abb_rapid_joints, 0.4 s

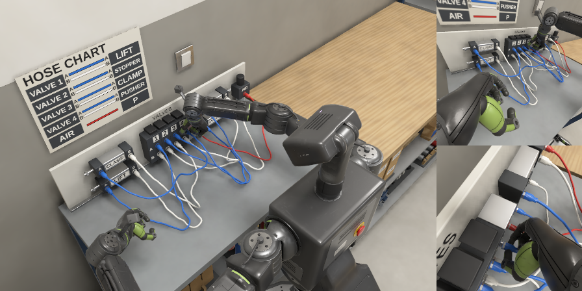R joints 89 -1 -77 42 60 -92 139, 672 -25 100, 34 43 -84, 4 -90 -44, 2, tips 18 33 106, 18 57 108, 6 45 62, -10 43 56, -22 42 51. L joints 83 101 -76 110 136 -61 0, 360 345 180, -17 -65 -74, -97 25 0, 14, tips 17 -26 106, 17 -68 108, 6 -43 74, -10 -40 66, -22 -39 60. Torso joints 377. Base. Camera -284 616 1147, 55 -46 -70, -67 -74 -4
T_ROB_R: MoveAbsJ [88.7,-0.6,-77.5,42.4,59.6,-91.8,139.1], vmax, fine, tool0;
T_ROB_R: g_MoveTo 2.4;
T_ROB_R: Set_thumb [17.7,33.5,106.1];
T_ROB_R: Set_index [18.4,56.9,108.0];
T_ROB_R: Set_middle [6.1,44.8,62.3];
T_ROB_R: Set_ring [-9.8,43.3,56.0];
T_ROB_R: Set_little [-22.4,42.1,51.1];
T_ROB_L: MoveAbsJ [82.8,100.5,-76.3,109.5,136.2,-60.7,-0.3], vmax, fine, tool0;
T_ROB_L: g_MoveTo 14.4;
T_ROB_L: Set_thumb [17.1,-26.0,106.1];
T_ROB_L: Set_index [17.4,-67.6,107.8];
T_ROB_L: Set_middle [6.5,-43.1,74.3];
T_ROB_L: Set_ring [-10.0,-40.2,66.1];
T_ROB_L: Set_little [-21.7,-39.4,59.8];
Set_torso [376.8];
Set_base [0.0,0.0,0.0];

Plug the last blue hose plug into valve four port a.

T_ROB_R: MoveAbsJ [89.2,-2.9,-77.4,37.6,59.5,-90.6,136.9], vmax, fine, tool0;
T_ROB_R: g_MoveTo 0.0;
T_ROB_R: Set_thumb [18.7,46.8,98.2];
T_ROB_R: Set_index [22.5,39.1,96.3];
T_ROB_R: Set_middle [6.1,44.7,62.3];
T_ROB_R: Set_ring [-9.8,43.4,56.1];
T_ROB_R: Set_little [-22.1,42.1,51.2];
T_ROB_L: MoveAbsJ [82.7,100.4,-76.4,109.4,136.2,-60.7,-0.4], vmax, fine, tool0;
T_ROB_L: g_MoveTo 14.5;
T_ROB_L: Set_thumb [17.0,-25.8,106.2];
T_ROB_L: Set_index [16.9,-67.8,107.1];
T_ROB_L: Set_middle [6.5,-43.1,74.4];
T_ROB_L: Set_little [-21.5,-39.4,59.9];
Set_base [0.2,0.1,0.0];
